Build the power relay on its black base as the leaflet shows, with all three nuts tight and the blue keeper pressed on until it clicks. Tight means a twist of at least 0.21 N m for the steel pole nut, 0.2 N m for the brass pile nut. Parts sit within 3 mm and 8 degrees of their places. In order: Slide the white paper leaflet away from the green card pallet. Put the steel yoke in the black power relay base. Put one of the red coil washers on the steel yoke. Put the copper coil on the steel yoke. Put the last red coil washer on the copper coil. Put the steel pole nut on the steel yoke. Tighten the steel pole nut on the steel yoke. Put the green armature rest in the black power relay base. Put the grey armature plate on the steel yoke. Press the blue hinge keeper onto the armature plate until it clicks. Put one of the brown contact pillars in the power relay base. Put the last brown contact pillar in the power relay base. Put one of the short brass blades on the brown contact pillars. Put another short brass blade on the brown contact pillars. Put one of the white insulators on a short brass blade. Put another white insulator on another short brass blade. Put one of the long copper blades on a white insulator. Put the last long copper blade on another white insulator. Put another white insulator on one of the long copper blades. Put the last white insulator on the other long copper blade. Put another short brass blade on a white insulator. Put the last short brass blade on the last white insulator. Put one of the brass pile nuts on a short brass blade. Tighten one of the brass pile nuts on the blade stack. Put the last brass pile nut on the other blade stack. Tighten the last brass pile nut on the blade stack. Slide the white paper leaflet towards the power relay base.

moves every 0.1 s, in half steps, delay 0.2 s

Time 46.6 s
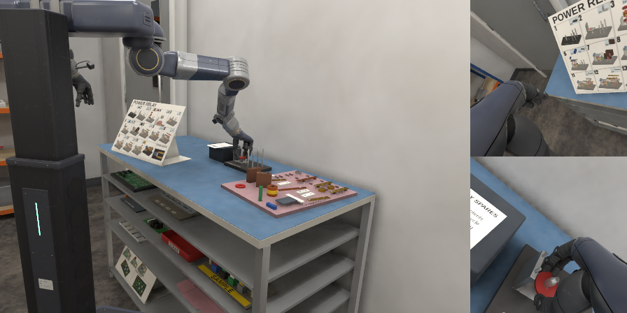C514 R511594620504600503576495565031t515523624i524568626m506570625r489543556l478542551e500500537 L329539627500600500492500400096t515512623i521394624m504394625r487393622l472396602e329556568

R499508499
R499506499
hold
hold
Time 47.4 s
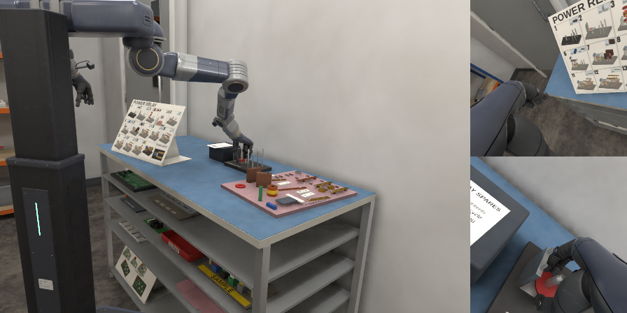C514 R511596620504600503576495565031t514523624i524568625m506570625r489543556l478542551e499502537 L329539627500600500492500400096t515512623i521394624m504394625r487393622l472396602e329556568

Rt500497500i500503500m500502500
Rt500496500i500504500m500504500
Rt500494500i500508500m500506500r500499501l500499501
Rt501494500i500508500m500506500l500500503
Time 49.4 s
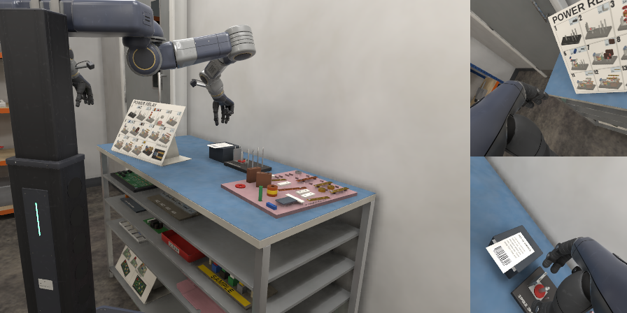C514 R481548615502600502542498591049t515514625i524579626m506578625r490540566l479540560e502475521 L329539627500600500492500400096t515512623i521394624m504394625r487393622l472396602e329556568

R406438483496474501500e501510513
R414470484497478500500e499510523
R431504487499484501500
R458526493499488501500
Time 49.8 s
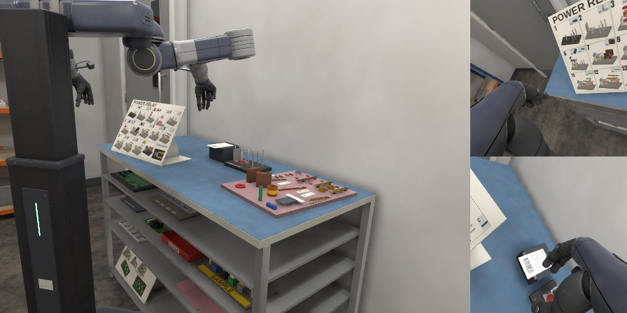C514 R459537612501600501522499597049t515514625i524579626m506578625r490540566l479540560e502477523 L329539627500600500492500400096t515512623i521394624m504394625r487393622l472396602e329556568

R483532496
R496522498501496501500
R499506499501498501500
hold
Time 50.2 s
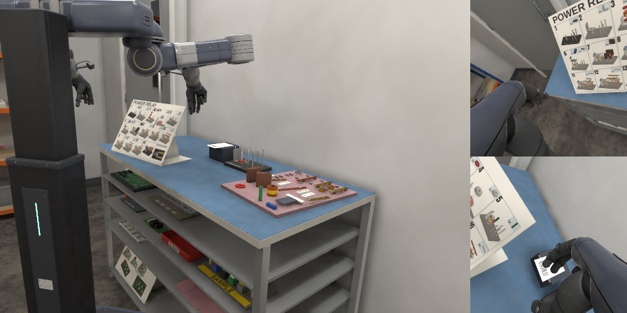C514 R455542611501600500518499598049t515514625i524579626m506578625r490540566l479540560e502481526 L329539627500600500492500400096t515512623i521394624m504394625r487393622l472396602e329556568

hold
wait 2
R500500497
hold
R500500497
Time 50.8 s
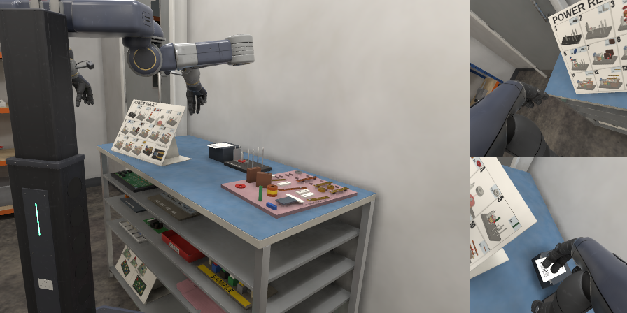C514 R455542611500600500518499598049t515514625i524579626m506578625r490540566l479540560e503481526 L329539627500600500492500400096t515512623i521394624m504394625r487393622l472396602e329556568

hold
hold
hold
B499498494
B498495482
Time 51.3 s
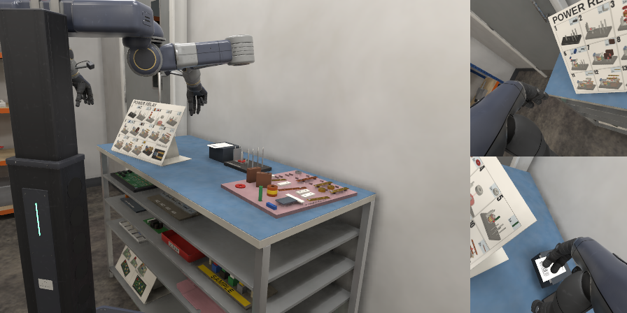C514 R456542611500600500518499598049t515514625i524579626m506578625r490540566l479540560e503481525 L329539627500600500492500400096t515512623i521394624m504394625r487393622l472396602e329556568

B496492470
B494488459
B493485449
B491483440
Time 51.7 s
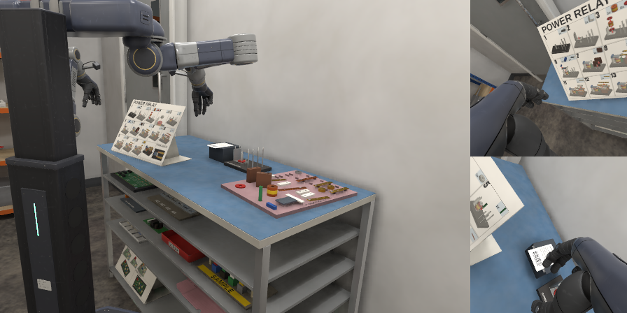C514 R467542602501600500526500597049t515514625i524579626m506578625r490540566l479540560e507481512 L342539628500600500484500401096t515512623i521394624m504394625r487393622l472396602e338556570

B490482434
B490480429
B489479426
B489479425
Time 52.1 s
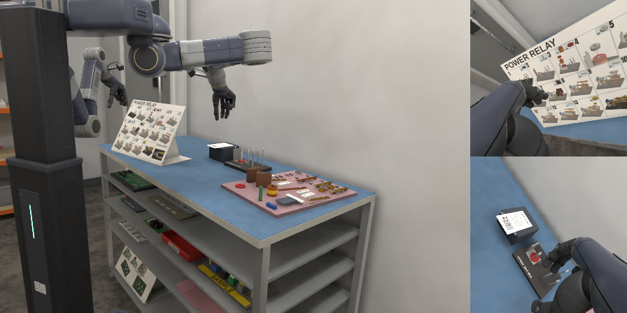C514 R493542575501600500545499589049t515514625i524579626m506578625r490540566l479540560e514481479 L376539626500600500464500407096t515512623i521394624m504394625r487393622l472396602e359556570

B489480427
B490481430
B490482436
B492484443
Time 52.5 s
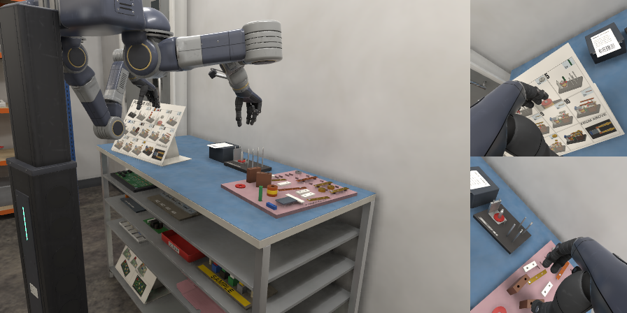C514 R517542535500600500566499575049t515514625i524579626m506578625r490540566l479540560e513481442 L416539614500600500442500418096t515512623i521394624m504394625r487393622l472396602e383556565

B493487452
B495489463
B497492474
B498496486
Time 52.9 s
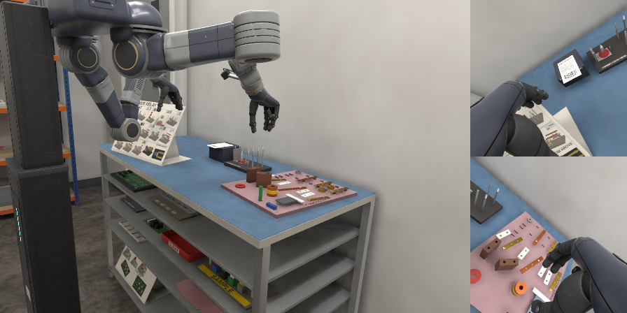C514 R524542513501600500575499566049t515514625i524579626m506578625r490540566l479540560e508481417 L434539604500600500432500426096t515512623i521394624m504394625r487393622l472396602e398556558

B500499493
B502497490
B503494478
B504490465
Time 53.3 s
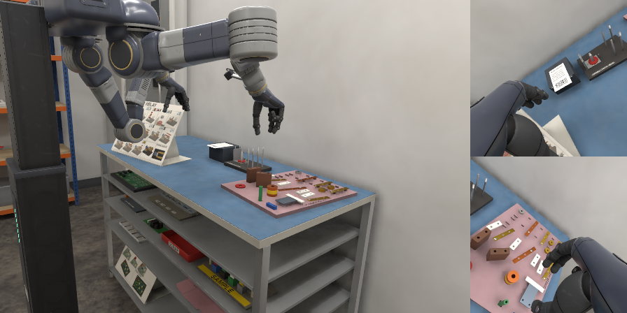C514 R526542508501600500577499563049t515514625i524579626m506578625r490540566l479540560e507481412 L439539602500600500430500429096t515512623i521394624m504394625r487393622l472396602e402556557

B506486454
R503500492 B507483445
B507481437
B508480431
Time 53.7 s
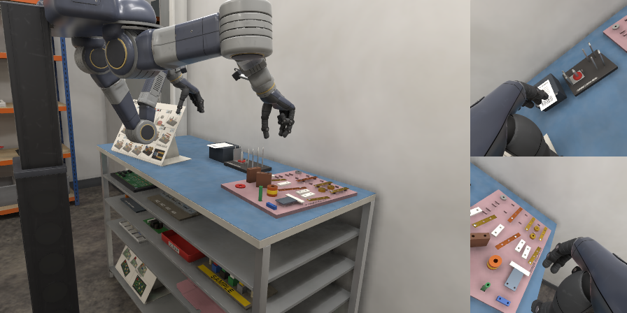C514 R536542482501600500587500550049t515514625i524579626m506578625r490540566l479540560e502481394 L466539589500600500419500441096t515512623i521394624m504394625r487393622l472396602e418556552

B509479427
B509478425
B508478425
B508479427
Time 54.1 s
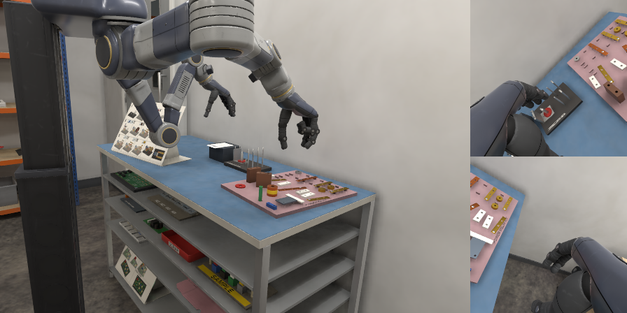C514 R542542449501600500595499532049t515514625i524579626m506578625r490540566l479540560e490481366 L494539568500600500409500458096t515512623i521394624m504394625r487393622l472396602e443556539

B508480432
B508482438
B507484445
B505487454
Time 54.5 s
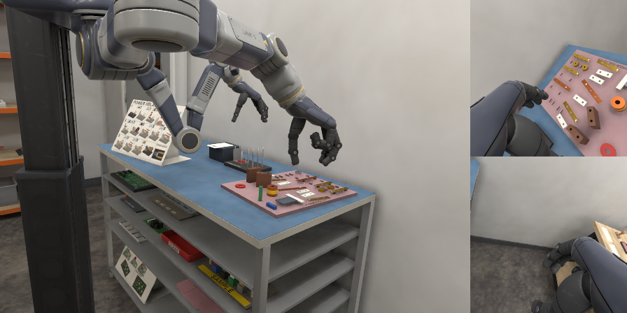C514 R541542412501600500599499511049t515514625i524579626m506578625r490540566l479540560e472481343 L519539538500600500402500479096t515512623i521394624m504394625r487393622l472396602e463556522

B504490465
B503493477
B502497489
hold
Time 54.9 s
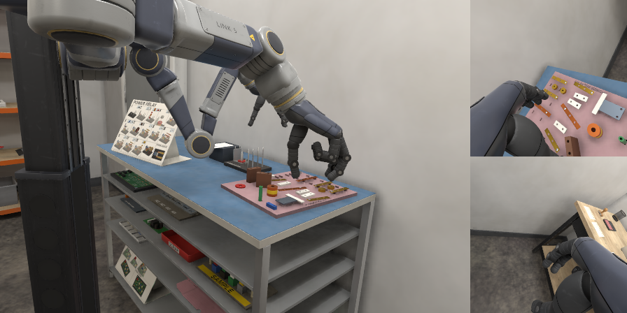C514 R537542394501600500600499500049t515514625i524579626m506578625r490540566l479540560e461481332 L530539521500600500401500490096t515512623i521394624m504394625r487393622l472396602e473556511

hold
hold
hold
hold
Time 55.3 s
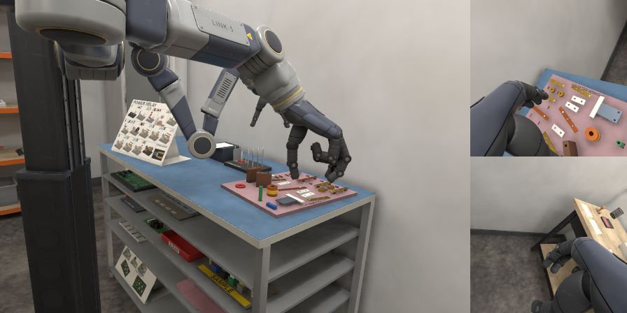C514 R537542394501600499600499500049t515514625i524579626m506578625r490540566l479540560e461481332 L531539522500600500400500490096t515512623i521394624m504394625r487393622l472396602e473556511

L500520500
L502544503500502500500
L502564506500506500500
L503578508500508500500
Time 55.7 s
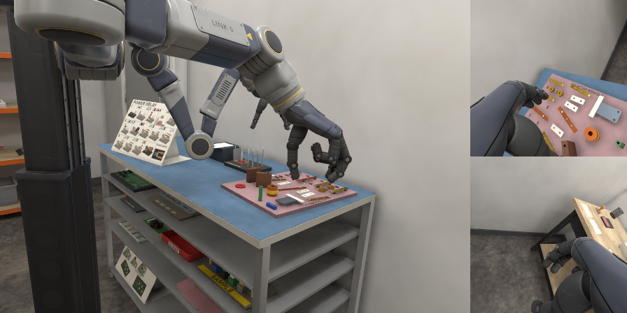C514 R537542393501600500600499500049t515514625i524579626m506578625r490540566l479540560e461481332 L531544521499600500400499491096t515512623i521394624m504394625r487393622l472396602e469558510

L505592508499508498500
L507600507499510498500
L507592507502508499500
L506576506502506499500
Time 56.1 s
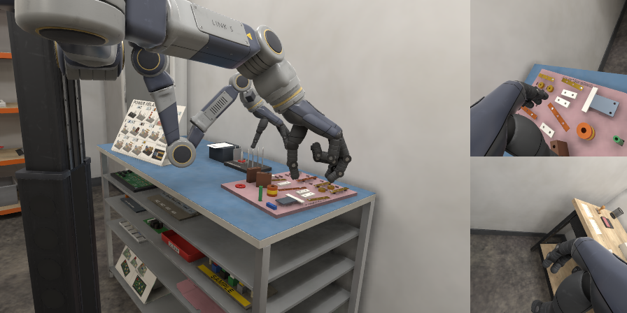C514 R537542393501600500600499500049t515514625i524579626m506578625r490540566l479540560e461481332 L533567523499600500400499499096t515512623i521394624m504394625r487393622l472396602e453564508

L504556502
L501538502499502498500
L498518501
hold
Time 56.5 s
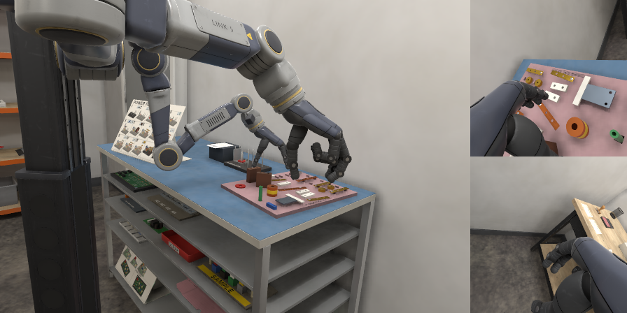C514 R537542393501600500600499500049t515514625i524579626m506578625r490540566l479540560e461481332 L534577523500600500400500501096t515512623i521394624m504394625r487393622l472396602e445566507

L498498501
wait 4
L497498502
hold
hold
hold
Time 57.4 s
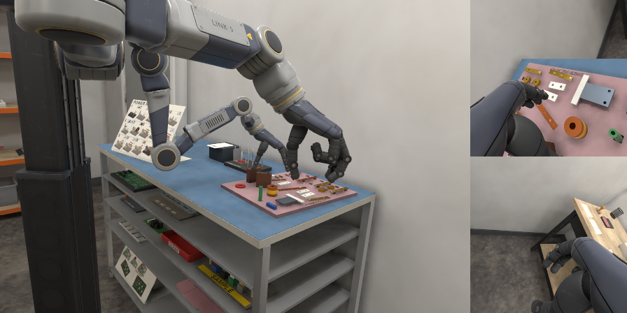C514 R537542393501600500600499500049t515514625i524579626m506578625r490540566l479540560e461481332 L534578523500600500400500501096t515512623i521394624m504394625r487393622l472396602e445566507

hold
Li501500500r500508501l500501501
Li502500500m501500500r500538496l502520507
Lm502500500r502563471l505552499
Li502500500r502555450l507563472
Lr502529450l505544452
Lr501506474l502515459
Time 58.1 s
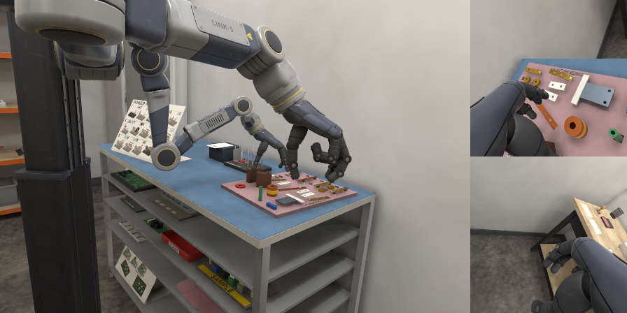C514 R537542393501600500600499500049t515514625i524579626m506578625r490540566l479540560e461481332 L534578523500600500400500501096t515512623i523394624m505394625r488445608l474432608e445566507

Ll500500480
Lr501500498
L499504498t500492501i500511501m500508500r500500496l501500498
L501512494t500488501i500515501m500512500
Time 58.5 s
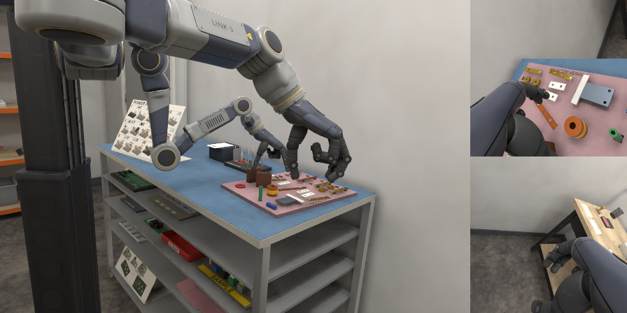C514 R537542393501600500600499500049t515514625i524579626m506578625r490540566l479540560e461481332 L534578523500600500400500501096t515512623i524395624m506394625r490460570l478461561e445566507

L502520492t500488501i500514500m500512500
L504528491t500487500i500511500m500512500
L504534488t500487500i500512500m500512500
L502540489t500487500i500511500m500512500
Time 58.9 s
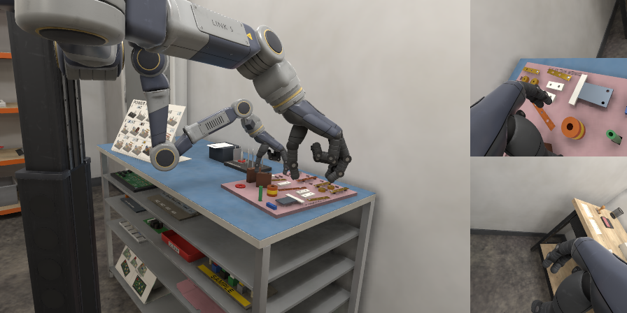C514 R537542393501600500600499500049t515514625i524579626m506578625r490540566l479540560e461481332 L535582522500600500400500501074t515499624i524411625m506407625r490460566l479461560e443566507

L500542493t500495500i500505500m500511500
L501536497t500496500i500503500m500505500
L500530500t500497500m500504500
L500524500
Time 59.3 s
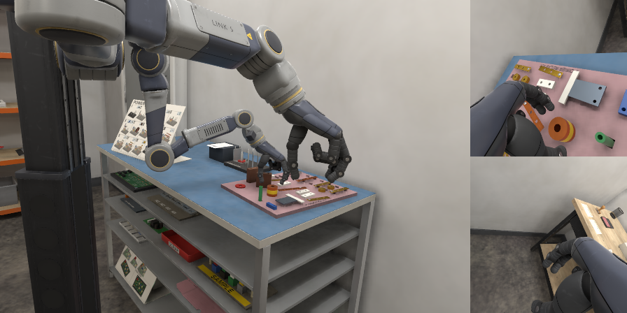C514 R537542393501600500600499500049t515514625i524579626m506578625r490540566l479540560e461481332 L536590520500600500400500501053t515488624i524421625m506420625r490460566l479461560e439566506

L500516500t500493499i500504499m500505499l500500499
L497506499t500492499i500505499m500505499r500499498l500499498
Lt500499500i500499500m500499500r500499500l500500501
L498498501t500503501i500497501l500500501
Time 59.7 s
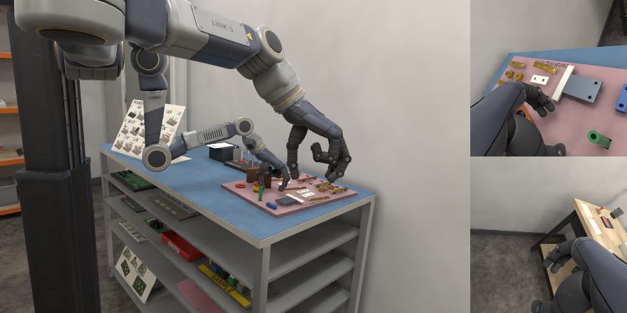C514 R537542393501600500600499500049t515514625i524579626m506578625r490540566l479540560e461481332 L536595519500600500400500501042t515482624i524425625m506425625r490460566l479461559e438566506

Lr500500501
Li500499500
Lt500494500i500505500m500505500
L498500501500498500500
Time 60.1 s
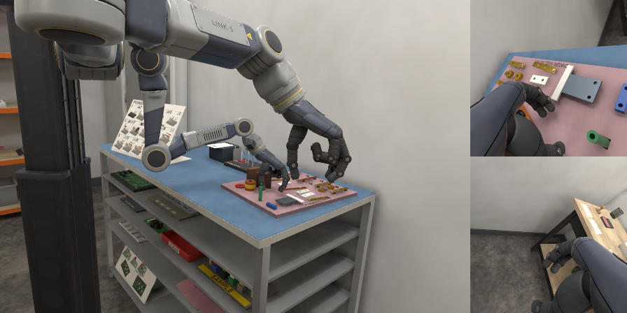C514 R537542393501600500600499500049t515514625i524579626m506578625r490540566l479540560e461481332 L536595519500600500400500501047t515484625i524422626m506422625r490460566l478461560e438566506

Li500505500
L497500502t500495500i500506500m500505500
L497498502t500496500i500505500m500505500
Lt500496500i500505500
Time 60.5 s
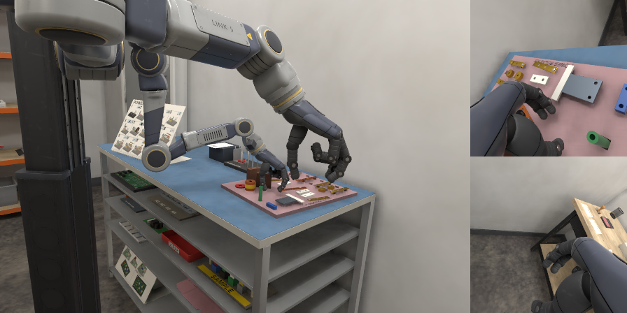C514 R537542393501600500600499500049t515514625i524579626m506578625r490540566l479540560e461481332 L536595519500600500400500500035t515478625i524428625m506428625r490460566l478461560e438566506

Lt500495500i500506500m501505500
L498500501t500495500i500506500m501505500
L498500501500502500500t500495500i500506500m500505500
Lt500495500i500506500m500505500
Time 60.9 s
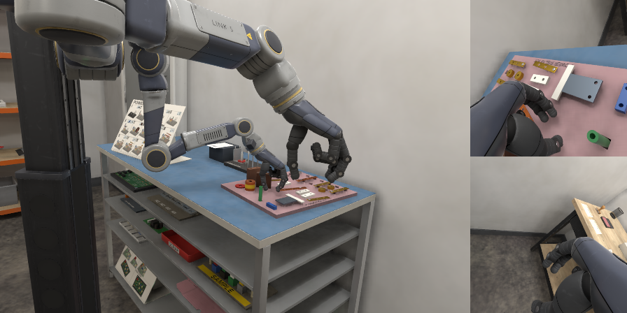C514 R537542393501600500600499500049t515514625i524579626m506578625r490540566l479540560e461481332 L536595520500600500400500500023t515472625i524435626m507434625r490460566l478461560e438566506

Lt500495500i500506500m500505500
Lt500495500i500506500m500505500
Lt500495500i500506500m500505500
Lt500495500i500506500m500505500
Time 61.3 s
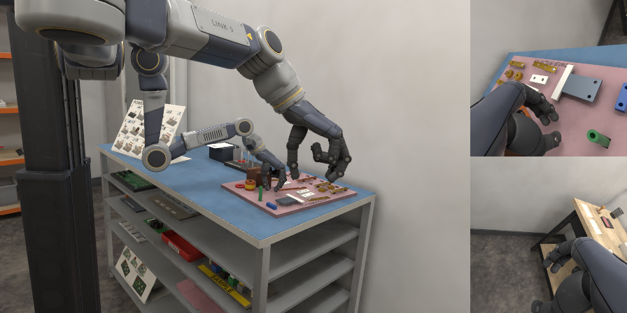C514 R537542393501600500600499500049t515514625i524579626m506578625r490540566l479540560e461481332 L536595520500600500400500501009t515466625i524443626m506441625r490460566l478461560e438566506

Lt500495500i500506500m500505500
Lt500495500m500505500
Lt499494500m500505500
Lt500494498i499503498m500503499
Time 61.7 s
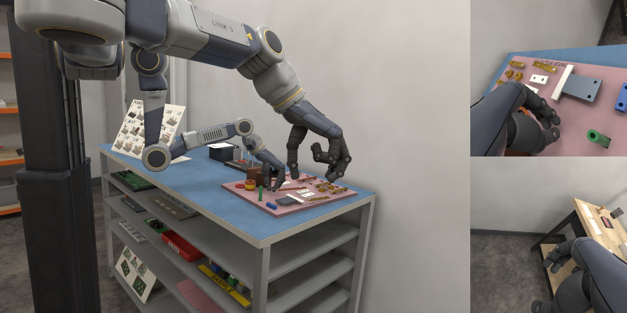C514 R537542393501600500600499500049t515514625i524579626m506578625r490540566l479540560e461481332 L536595520500600500400500501000t516461625i524449626m506446625r490460566l478461560e438566506

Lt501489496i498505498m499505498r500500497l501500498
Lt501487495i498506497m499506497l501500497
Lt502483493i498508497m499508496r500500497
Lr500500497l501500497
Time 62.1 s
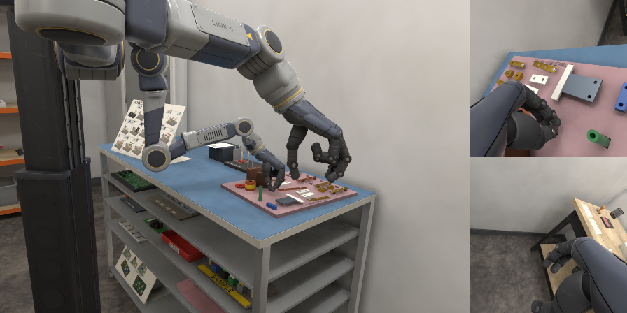C514 R537542393501600500600499500049t515514625i524579626m506578625r490540566l479540560e461481332 L536595519500600500400500501000t515457624i524450625m506449625r490460564l479461557e438566506

L498488501t502488495i498505498m500504497r500500498l500500499
L498468501t501504499i501493500m501491500r500500501l500500501
L489454509500516500500t500522501i500480501m501478501r500499503
L475452523500538500500t500529501i501477500m501474501r500499503
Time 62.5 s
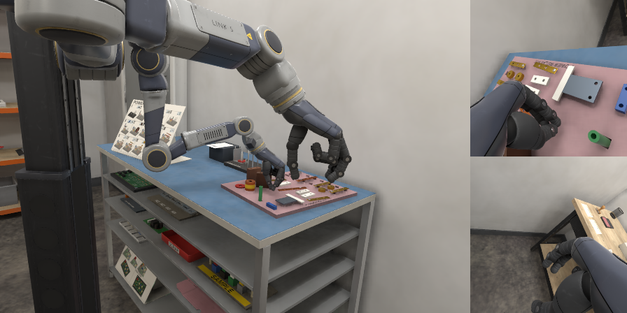C514 R537542393501600500600499500049t515514625i524579626m506578625r490540566l479540560e461481332 L536592519500600500400500501000t515456623i524449625m506448624r490460562l479461556e439566506

L463462535500554500500t499524501m500480501r500500502l500500502
L458474541500560500500i499488499r500500502
L454484543500562500500t500504500l500500502
L453492545498562501500r500500501
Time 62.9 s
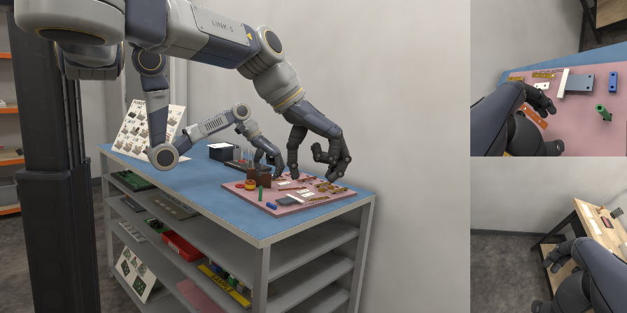C514 R537542393501600500600499500049t515514625i524579626m506578625r490540566l479540560e461481332 L528583527500600501409500542045t515483624i524425625m507422626r490460566l478461559e444566508

L457498540498552501500
L467506530498536501500
L480510520500522500500
L489506509
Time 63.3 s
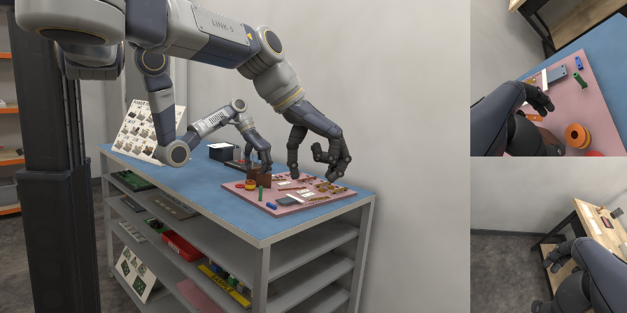C514 R537542394501600500600499500049t515514625i524579626m506578625r490540566l479540560e461481332 L520583535500600500428500569047t515484624i524422625m507422626r490460566l478461560e451564513

hold
hold
L493512493
L488528484
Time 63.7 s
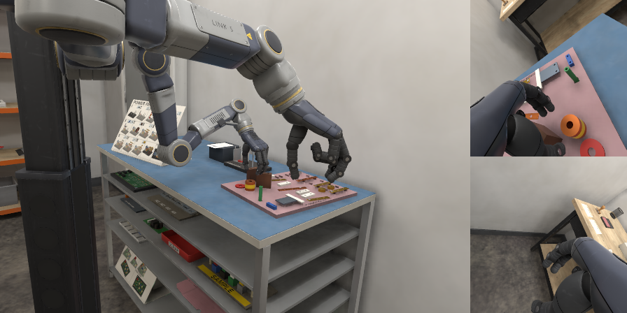C514 R537542393501600500600499500049t515514625i524579626m506578625r490540566l479540560e461481332 L519584536501600500430500572047t515484624i524422625m507422626r490460566l478461560e451564513

L488536484
L490538488
L493534493
L494528499
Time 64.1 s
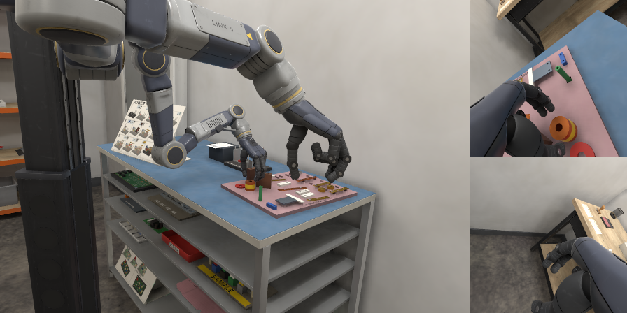C514 R537542393501600500600499500049t515514625i524579626m506578625r490540566l479540560e461481332 L517591533500600500430500572047t515484624i524422625m507422626r490460566l478461560e446566510

L498516501500500500500
L498504501
hold
hold
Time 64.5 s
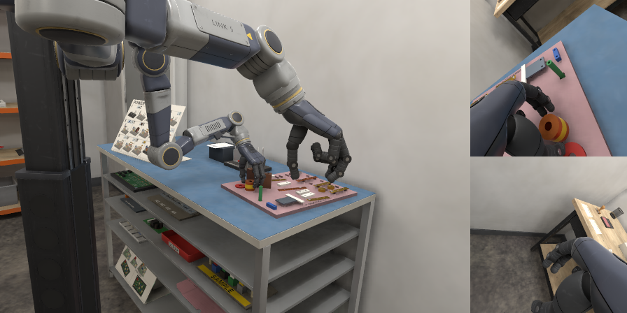C514 R537542394501600500600499500049t515514625i524579626m506578625r490540566l479540560e461481332 L517595532500600500430500572047t515484624i524422625m507422626r490460566l478461560e444566509

Lt500495500i500504500m500505500
L496498500500498500500t500494500
Li500504500m500505500
L498500501500502500500t500495500i500504500m500506500
L498500501500502500500t500496500i500504500m500505500
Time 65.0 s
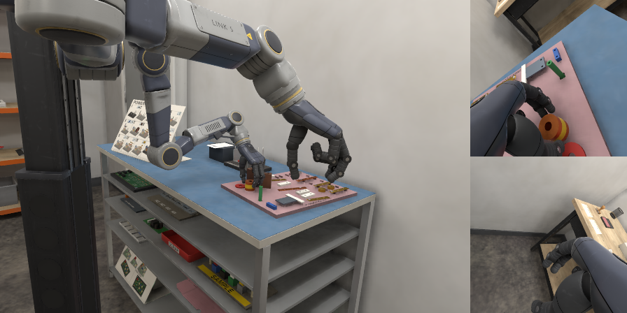C514 R537542393501600500600499500049t515514625i524579626m506578625r490540566l479540560e461481332 L517595532500600500430500571038t515480624i524426625m507427626r490460566l478461560e444566509

L498500501500498500500t500496500i500504500m500506500
Lt500496500i500504501m500501500
L496498500500502500500t500500499i500504500
Lt500501500i500505500
